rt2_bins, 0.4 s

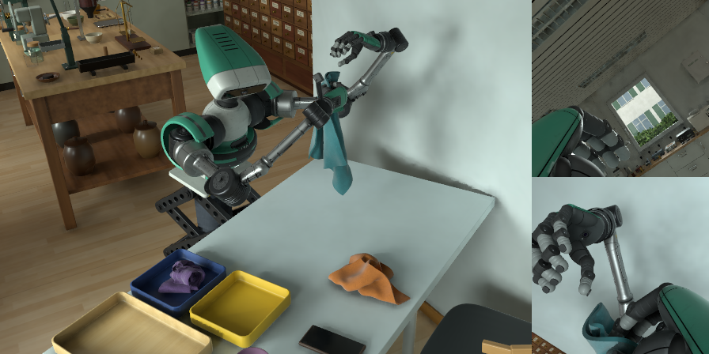R 455 77 453, -78 62 -3, 62 78 0, 1, tips 16 41 123, 21 58 125, 5 57 125, -12 53 122, -27 55 109. L 465 129 534, -37 -74 -56, 25 50 -83, 28, tips 15 -25 124, 21 -68 125, 4 -69 125, -13 -69 122, -27 -71 109. Base. Camera 1370 -1425 1075, -55 69 -47, 80 59 -6

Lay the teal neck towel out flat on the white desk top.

0 133 119 137 124 109 121 255 128 128 128 128 128 128 128 128 128 128 128 128 128 128 128 133 166 121 135 124 161 140 128 132 128 128 123 128 128 123 128 128 124 128 128 124 128 128 128 128
